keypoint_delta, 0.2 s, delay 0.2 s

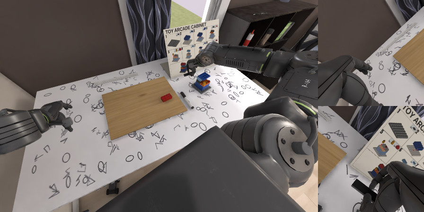R 180 457 558, 1 100 -1, -30 1 95, 5, tips 16 25 91, 15 48 91, 5 38 54, -8 35 48, -18 35 44. L -335 381 216, -7 99 16, 39 17 -90, 81, tips 12 8 104, 20 -86 105, 5 -87 105, -9 -34 55, -18 -33 50. Base. Head -33 55. Camera 1285, 0 82 58, 100 0 0

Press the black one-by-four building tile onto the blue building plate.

R551495514501500510494500495t500505498i500496498m500500500r500499500l500500500 L500500500t500500500i500501500m500500500r500500500l500500500 B500500500
